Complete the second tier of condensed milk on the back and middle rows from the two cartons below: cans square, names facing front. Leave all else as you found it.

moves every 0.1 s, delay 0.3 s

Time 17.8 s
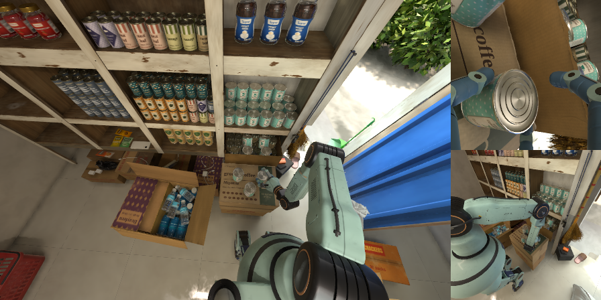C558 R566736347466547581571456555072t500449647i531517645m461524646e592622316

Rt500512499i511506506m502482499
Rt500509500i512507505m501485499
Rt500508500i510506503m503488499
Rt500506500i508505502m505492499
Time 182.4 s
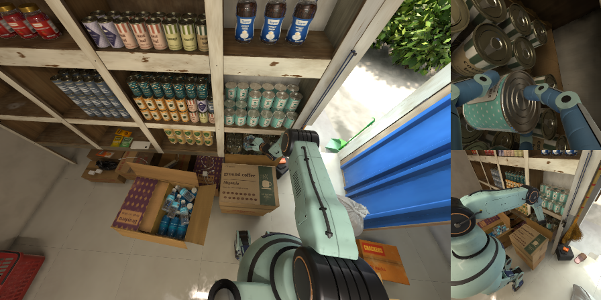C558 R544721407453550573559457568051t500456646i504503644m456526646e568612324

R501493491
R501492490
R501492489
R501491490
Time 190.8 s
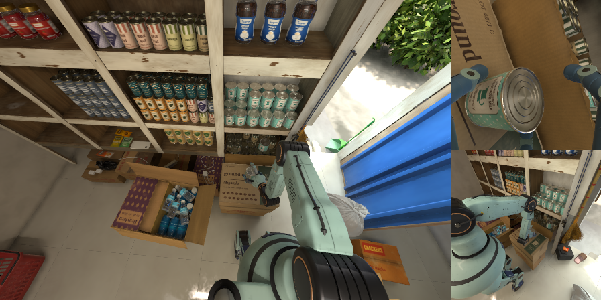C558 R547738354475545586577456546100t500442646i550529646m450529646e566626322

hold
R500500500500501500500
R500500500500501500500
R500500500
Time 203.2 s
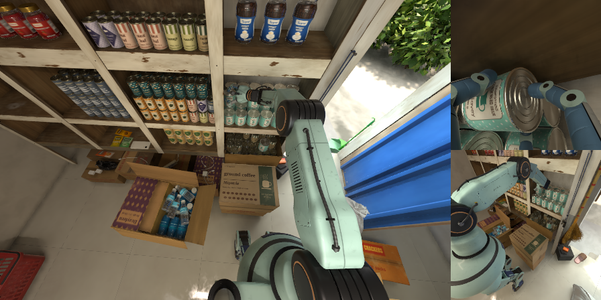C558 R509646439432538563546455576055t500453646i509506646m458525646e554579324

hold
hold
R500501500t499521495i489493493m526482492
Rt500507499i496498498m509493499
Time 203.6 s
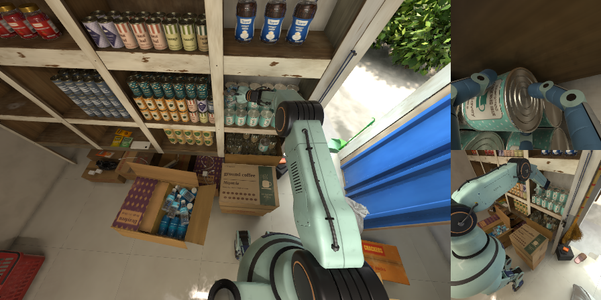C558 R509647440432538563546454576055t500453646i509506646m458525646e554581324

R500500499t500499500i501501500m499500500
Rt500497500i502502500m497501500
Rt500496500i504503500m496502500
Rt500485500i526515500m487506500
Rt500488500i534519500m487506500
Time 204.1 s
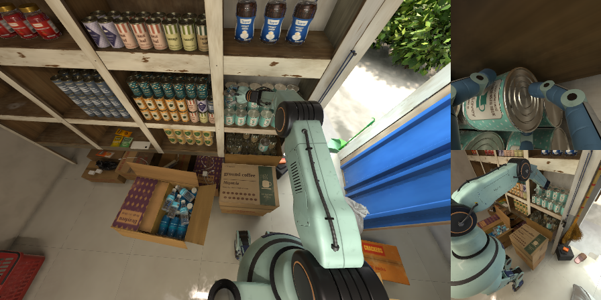C558 R509647440432538563546454576057t500452646i510506646m458526646e554581324

Rt500496500i529516500m494502500
Rt500505501m503498500
Rt500507501m507496500
Rm507496500
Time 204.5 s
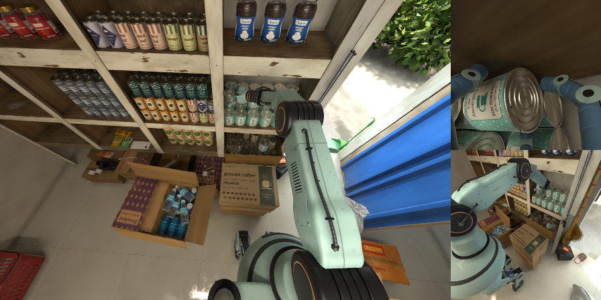C558 R509647439432538563546454576090t500439646i531518647m447531647e553581324

Rt500502500
Rm502499500
Ri501500500
hold
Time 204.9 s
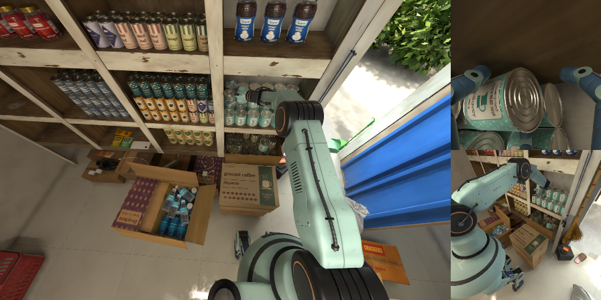C558 R509647439432538563546454576094t500445647i546527646m451528647e554581324

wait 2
R501499499
R503497498
R504496497500501500500
R505495495
R506494494500502500500
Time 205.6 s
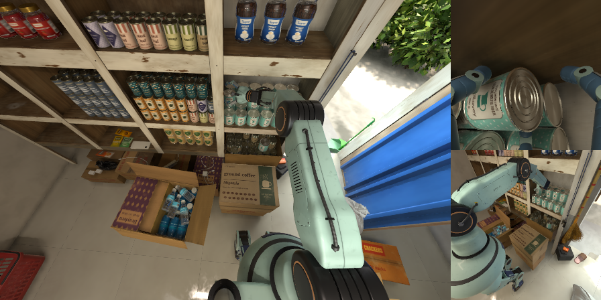C558 R509647439432538563546454576093t500446647i547527646m453527647e554580324

R507494493500502500500
R506494492500503500500
R505494489500503500500
R504493487500504500500
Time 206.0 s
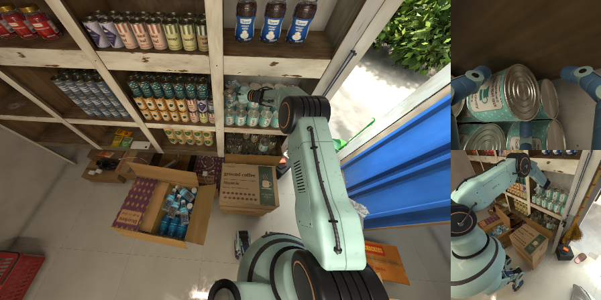C558 R512645437434538565548454575093t500446647i547527646m453527647e554576323

R505493486500505500500
R505495484500505500500
R506496482499506500500
R506497480499506499500
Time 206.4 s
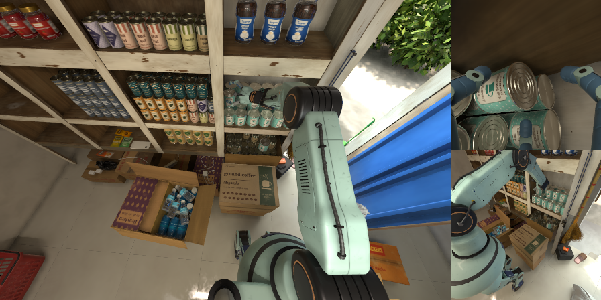C558 R514642432438537569552454572093t500446647i547527646m453527647e555567321

R508497478499505499500
R510498476499505499500
R512500475499506499500
R513501473499506499500
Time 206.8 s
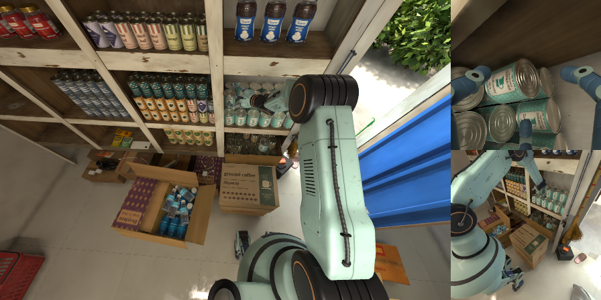C558 R517641424444538574558454568093t500446647i547527646m453527647e554557316

R514503472499507499500
R515505472498508499500
R516508471498510499500
R516510472498510499500
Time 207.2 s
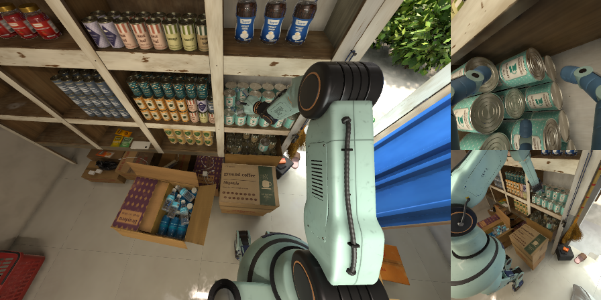C558 R523640413451540578563454563093t500446647i547527646m453527647e555548311

R510507482499506499500
hold
hold
hold
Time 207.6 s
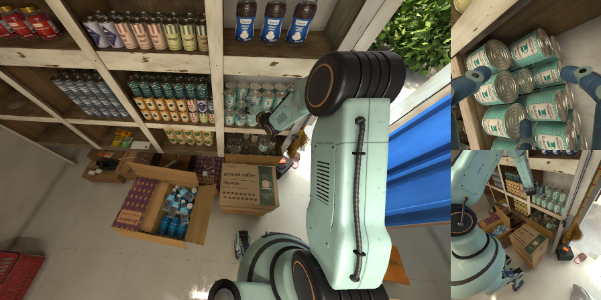C558 R530644401463542583570455555093t500446647i547527646m453527647e555542307

hold
hold
R508506486499506500500
R516512473498511500500
R518515467498512499500
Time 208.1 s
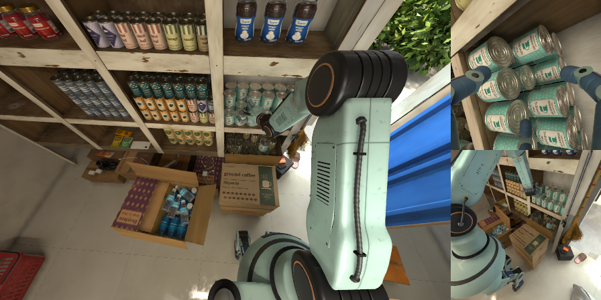C558 R530644401463542583571455554093t500446647i547527646m453527647e555542307

R518517468498512499500
R518520471498513499500
R517523476498512499500
R517528480498512499500
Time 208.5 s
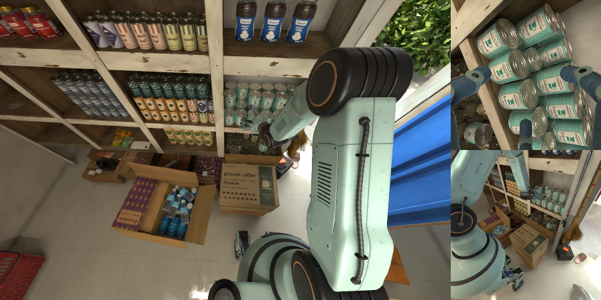C558 R537649390476545586578456545093t500446647i547527646m453527647e554540305

R517533484498512500500
R517536487499511500500
R517539488499511500500
R517539488499511500500
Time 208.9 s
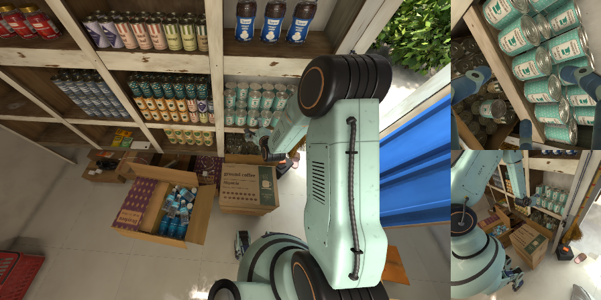C558 R545660380492548588584456532093t500446647i547527646m453527647e552544308

R517539488499511500500
R516538489499511500500
R515536492499510500500
R514535495499509499500
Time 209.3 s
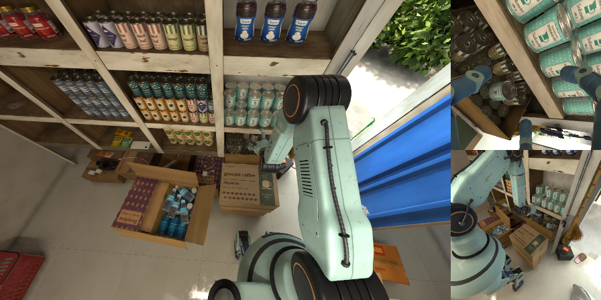C558 R553677374506549587588457518093t500446647i547527646m453527647e551557316

R513532500500507499500
R512531505500506500500
R511528509500504500500
R510526512500503500500
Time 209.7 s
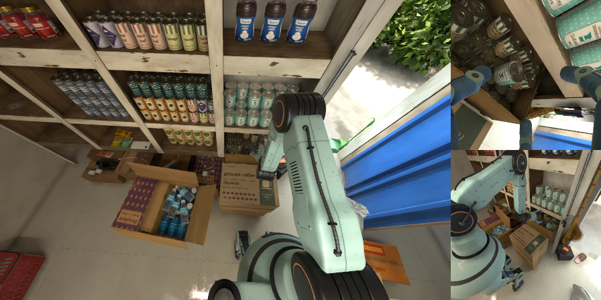C558 R560693371518550585590457506093t500446647i547527646m453527647e549573322

R509525514499503500500
R509522515
R508519514500502500500
R507515515
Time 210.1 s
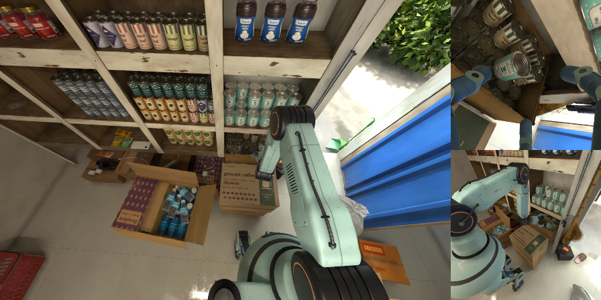C558 R565705376523550584590457501093t500446647i547527646m453527647e551586325

R506512515
R506510516
R506509515
R505508515
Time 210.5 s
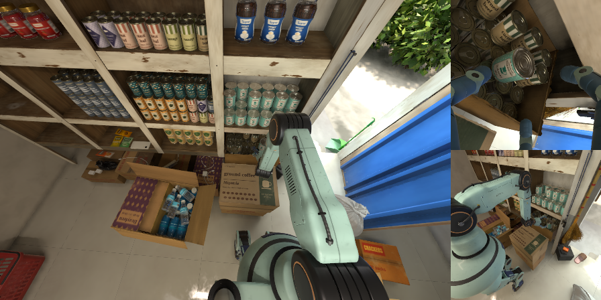C558 R568712382525550583590456499093t500446647i547527646m453527647e553594326

R504508514500501500500
R504508513
R504508513501501500500
R503508511501501500500
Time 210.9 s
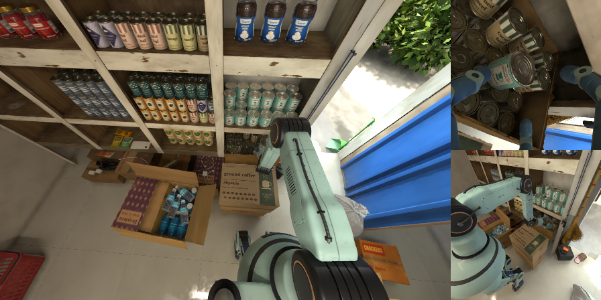C558 R570717389526550583590456498093t500446647i547527646m453527647e555599326

R502507510501502500500
R502507510501502500500
R502508510501502499500
R502507510
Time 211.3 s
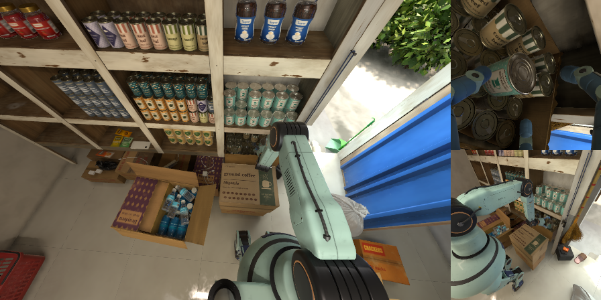C558 R572720395527549583590456496093t500446647i547527646m453527647e555604326

R502506509501501500500
R502505509
R502506508
R503505507
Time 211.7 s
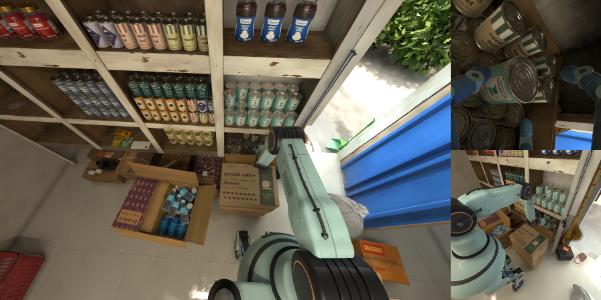C558 R573723399530547583589456493093t500446647i547527646m453527647e555609326

R503503507
R503504507
R502504508
R502504507
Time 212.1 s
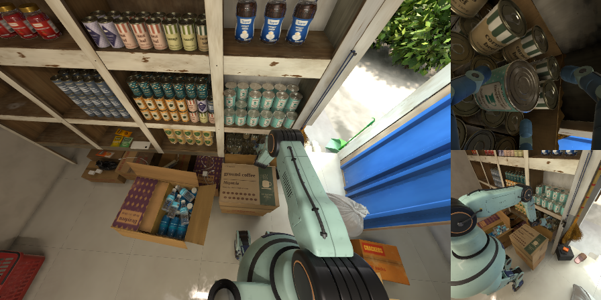C558 R574725402530547583589456493093t500446647i547527646m453527647e555612325

R502503507
R502503506
R502503504
R501502503
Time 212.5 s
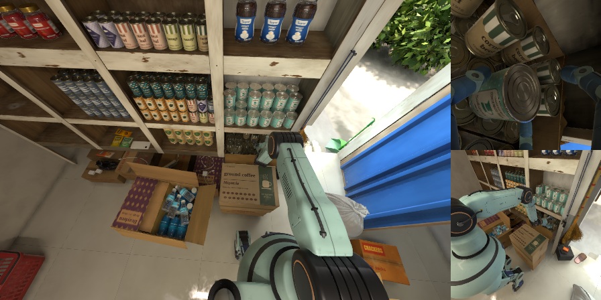C558 R575727406530547583589456493093t500446647i547527646m453527647e556615325

R501501502
R500501501
hold
hold
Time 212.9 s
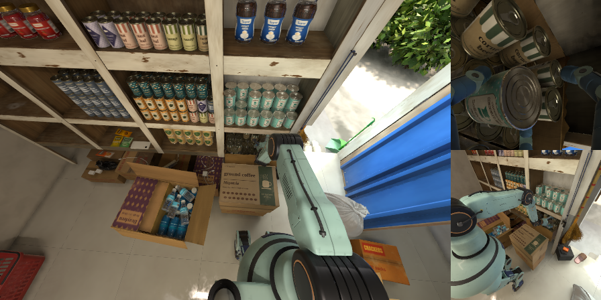C558 R576728407530547583589456493093t500446647i547527646m453527647e557617324

hold
Rt500504500i495497500m504498500
hold
Rt500504500m504498500
Rt500504500i495498500m504497500
Rt500504500i495498500m504497500
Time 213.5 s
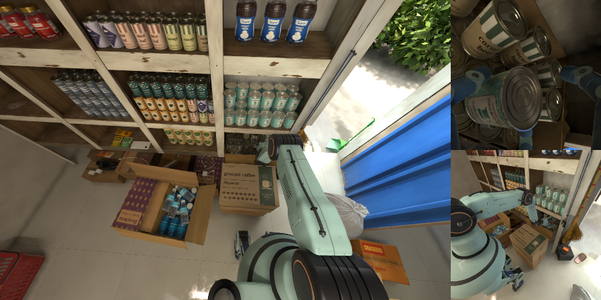C558 R576728408530547583589456493091t500446647i546526646m453527647e557618324

Rt500499500i496498500m501500500
Ri496497500
Ri496497500
Ri496497500
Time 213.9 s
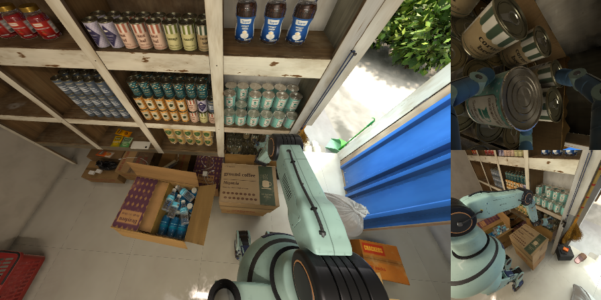C558 R576728408530547583589456493081t500450647i540523646m457525647e557618324

Ri496498500
Ri496498500
Ri496498500
Ri496498500
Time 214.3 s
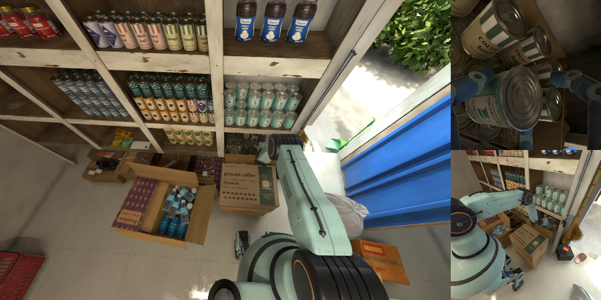C558 R576728408530547583589456493078t500449647i535520646m457525647e557618324

Ri496498500
Ri496498500
Ri496498500
Ri496498500
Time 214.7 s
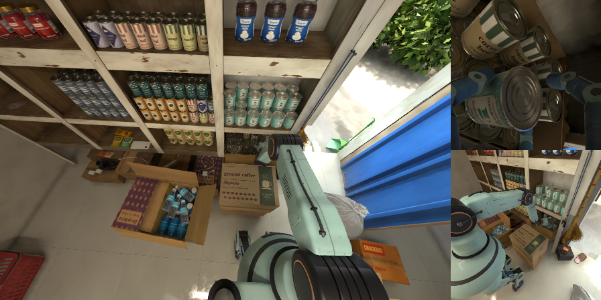C558 R576728408530547583589456493075t500449647i531518646m457525647e557618324

Ri496498500
Ri496498500
Ri496497500
Ri496497500
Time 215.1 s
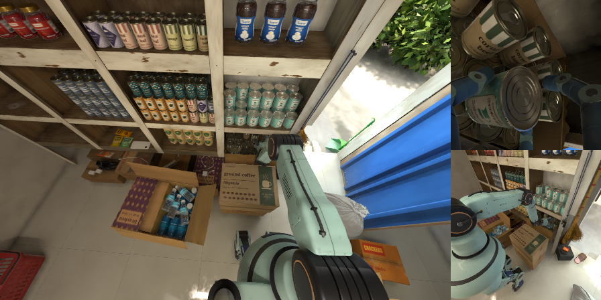C558 R576728408530547583589456493072t500449647i526515646m457525647e557618324

Ri496497500
Ri496498500
Ri496498500
Ri496498500
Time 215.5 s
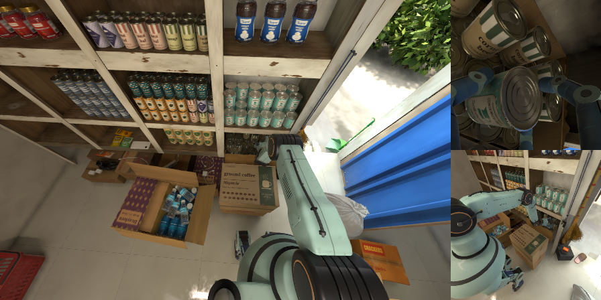C558 R576728408530547583589456493068t500449647i522513646m457525647e557618324

Ri496498500
Ri496498500
Ri496498500
Ri496497500
